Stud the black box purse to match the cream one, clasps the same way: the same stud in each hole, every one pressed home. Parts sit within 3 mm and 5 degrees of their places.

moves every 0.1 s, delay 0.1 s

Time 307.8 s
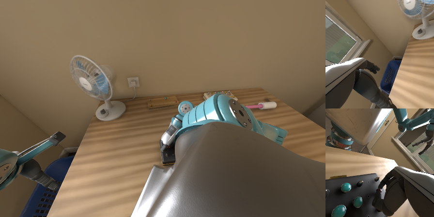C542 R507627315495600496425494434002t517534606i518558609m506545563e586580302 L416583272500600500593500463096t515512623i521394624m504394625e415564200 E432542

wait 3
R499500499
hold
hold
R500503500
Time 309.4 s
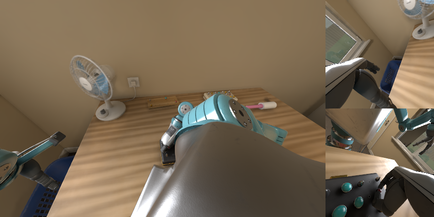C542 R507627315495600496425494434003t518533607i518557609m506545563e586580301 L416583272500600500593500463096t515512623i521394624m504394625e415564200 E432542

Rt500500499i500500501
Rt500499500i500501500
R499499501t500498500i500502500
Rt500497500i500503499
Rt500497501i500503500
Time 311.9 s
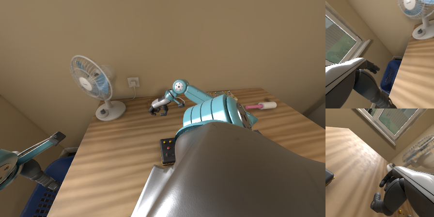C542 R492615363494600499400494504010t518529607i517565608m506543574e575581321 L416583272500600500593500463096t515512623i521394624m504394625e415564200 E432542

R484500549501520500500
R485500548501520500500
R486505546501520500500
R486512545501519500500
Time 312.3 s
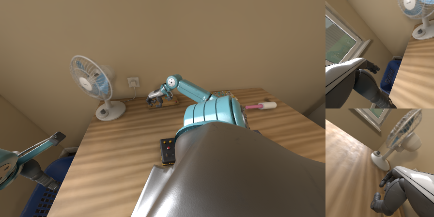C542 R485615383494600501406494533010t518529607i517565608m506543574e567578331 L416583272500600500593500463096t515512623i521394624m504394625e415564200 E432542

R488518543501519500500
R491522539501520500500
R493524532501520500500
R494524524501519500500
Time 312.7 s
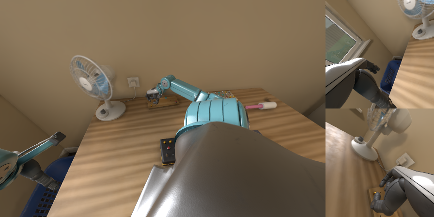C542 R481622401495600502419495558010t518529607i517565608m506543574e558577339 L416583272500600500593500463096t515512623i521394624m504394625e415564200 E432542

R494522517501517499500
R496518511501514499500
R497511507501509500500
R499505503
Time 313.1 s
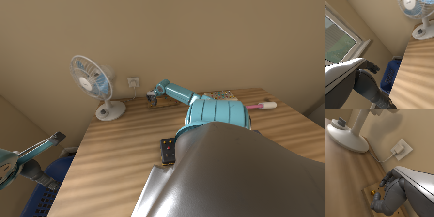C542 R479630408496600504434495575010t518529607i517565608m506543574e551580340 L416583272500600500593500463096t515512623i521394624m504394625e415564200 E432542

hold
hold
hold
R498506500
R497512500
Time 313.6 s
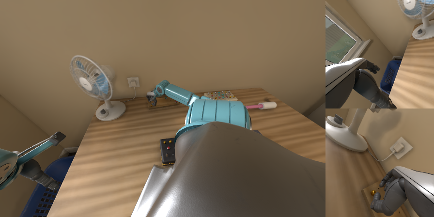C542 R479631408496600504435494576010t518529607i517565608m506543574e551581340 L416583272500600500593500463096t515512623i521394624m504394625e415564200 E432542

R498514500
R499512499
R500509499
R500506499
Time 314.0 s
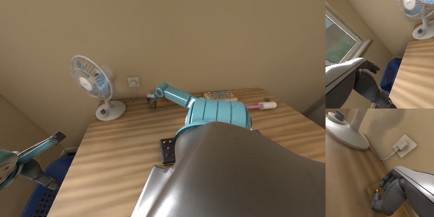C542 R478635408496600504435494576010t518529607i517565608m506543574e549583339 L416583272500600500593500463096t515512623i521394624m504394625e415564200 E432542

hold
R500501500
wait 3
R501502500t499500500
hold
hold
Rt500502500i501497500
Rt500504500i501495500
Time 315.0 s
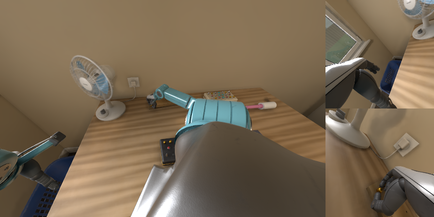C542 R478637408496600504435494576009t518530606i517565608m506543574e549584339 L416583272500600500593500463096t515512623i521394624m504394625e415564200 E432542

hold
Ri500495500
Rt500502501i500495500
Rt500499501i500499500
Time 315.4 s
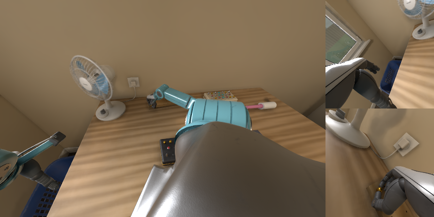C542 R478637408496600504435494576004t518533606i518560608m506543574e549584339 L416583272500600500593500463096t515512623i521394624m504394625e415564200 E432542

Rt500500499i500499498m500500499
Rt501502498i501497497m500500497
Rt501503498i501495497
R500498500m500500497
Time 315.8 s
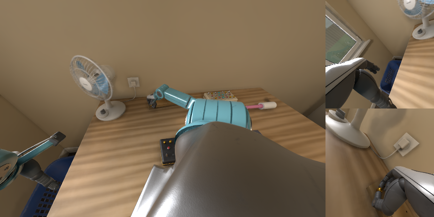C542 R478637408496600504435494576003t518533605i518559607m506543573e549584339 L416583272500600500593500463096t515512623i521394624m504394625e415564200 E432542

R500494500t500504499i501495499m500500497
R500489500m500500497
R500485499i501494498m500500497
R500480499500496500500t500505498m500500497
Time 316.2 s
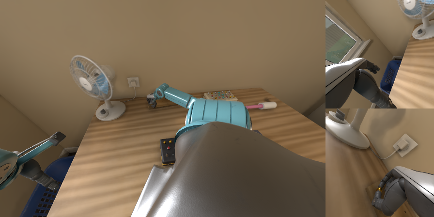C542 R478635408496600504435494576002t518534606i519558608m506544569e549583339 L416583272500600500593500463096t515512623i521394624m504394625e415564200 E432542

R499475498500490500500
R501472496500485500500i501494497m500500497
R503471492500482500500
R505473483500481500500
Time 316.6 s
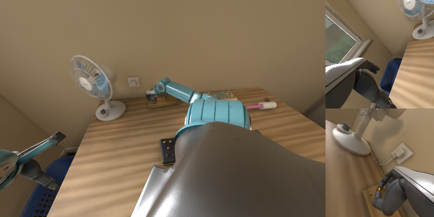C542 R478625406496600504426494567002t518534606i519558608m506544566e553577341 L416583272500600500593500463096t515512623i521394624m504394625e415564200 E432542

R507477474500481500500m500501498
R510484469499481500500
R513490466499481500500
R513494465499481500500
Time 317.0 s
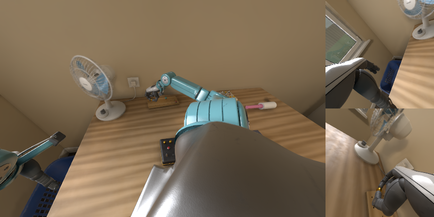C542 R481616397495600503410494544002t518534606i519558608m506544563e559574339 L416583272500600500593500463096t515512623i521394624m504394625e415564200 E432542

R512496464499481500500
R511500465499481500500
R511502465500480499500
R512502464500480499500
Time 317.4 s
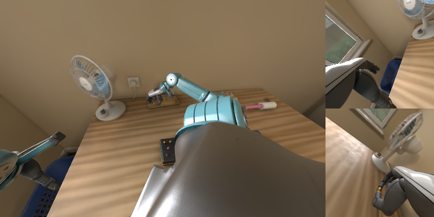C542 R486614382494600502402493518002t518534606i519558608m506545563e566577333 L416583272500600500593500463096t515512623i521394624m504394625e415564200 E432542

R513501463499481500500
R513500462499481500500
R512499463499481500500
R512500465499481499500
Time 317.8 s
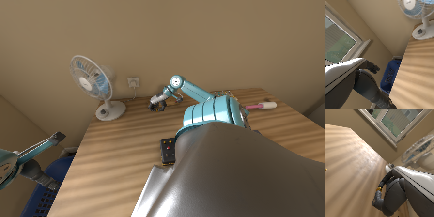C542 R491614367494600500401494490002t518534606i519558608m506545563e571579327 L416583272500600500593500463096t515512623i521394624m504394625e415564200 E432542

R512501466499481499500
R512503466499481500500
R512504465499481500500
R511503464499480500500
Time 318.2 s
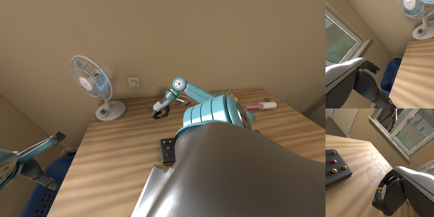C542 R497614352494600499407494463002t518534606i519558608m506545563e575579322 L416583272500600500593500463096t515512623i521394624m504394625e415564200 E432542

R511500464499480499500
R512498464499481499500
R512498464499481500500
R512501465499481500500e508495493
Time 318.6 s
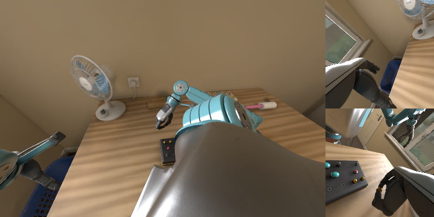C542 R502614337495600497422494438002t518534606i519558608m506545563e578579318 L416583272500600500593500463096t515512623i521394624m504394625e415564200 E432542

R511503465500481500500
R510505465500481500500
R509507466499481500500
R509508471499481499500
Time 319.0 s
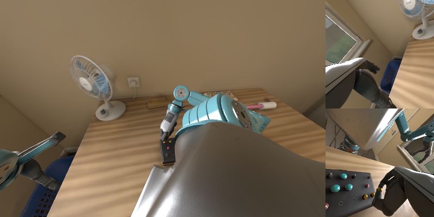C542 R506615322496600496442494419002t518534606i519558608m506545563e582577315 L416583272500600500593500463096t515512623i521394624m504394625e415564200 E432542

R508508476500481499500
R507508480500481500500
R505508484499481500500
R504508488499484500500
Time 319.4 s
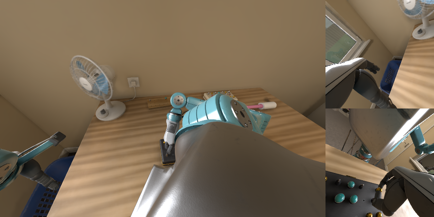C542 R510619311498600495466495406002t518534606i519558608m506545563e582576316 L416583272500600500593500463096t515512623i521394624m504394625e415564200 E432542

R503506491500489500500
R502503495500494500500
hold
hold
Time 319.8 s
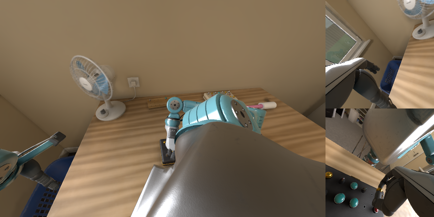C542 R511621307499600494483494402002t518534606i519558608m506545563e580576319 L416583272500600500593500463096t515512623i521394624m504394625e415564200 E432542

hold
hold
R500504500
R501508500
R501508500
